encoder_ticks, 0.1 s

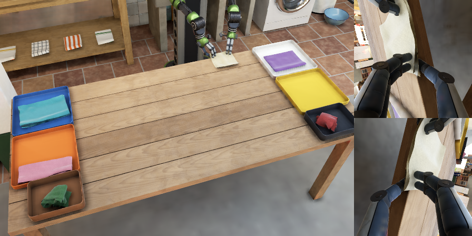R joints -18 -8 85 3 -65 -14, 484 -56 10, 67 41 -62, 53 32 79, 4, tips 0 -12 146, 12 10 147, -12 9 147. L joints -17 -9 85 3 -64 -15, 485 65 9, 67 -41 -62, -53 32 -79, 4, tips 0 11 147, 12 -10 147, -12 -10 148. Torso joints 756. Base. Camera 2135 -850 1393, -64 21 -74, 31 95 0
1839,1952,3012,2083,1311,1893,4,0,-12,146,12,10,147,-12,9,147,1857,1950,3010,2084,1314,1872,4,0,11,147,12,-10,147,-12,-10,148,756,0,0,2048

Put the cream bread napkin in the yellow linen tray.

1839,1953,3012,2081,1312,1894,0,0,-12,145,12,4,146,-12,4,146,1856,1950,3012,2084,1312,1874,0,0,6,145,12,-5,147,-12,-5,147,756,0,0,2048
